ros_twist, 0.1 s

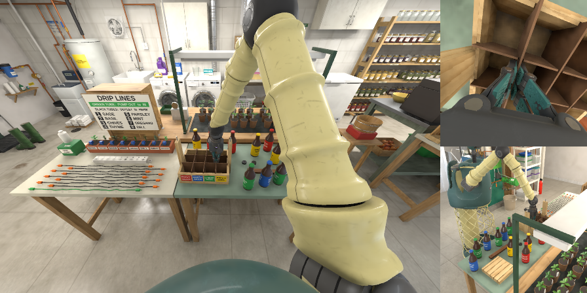R 724 -304 893, 0 1 -100, 47 88 1, 2. Base. Camera 128 -39 1515, 70 -34 -62, -44 -90 0

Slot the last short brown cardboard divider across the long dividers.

twist: {linear: {x: -0.002, y: 0.002, z: -0.011}, angular: {x: 0.00, y: 0.00, z: 0.00}}
gripper: {position: 0.000}
cmd_vel: {linear: {x: 0.000, y: 0.000}, angular: {z: 0.00}}
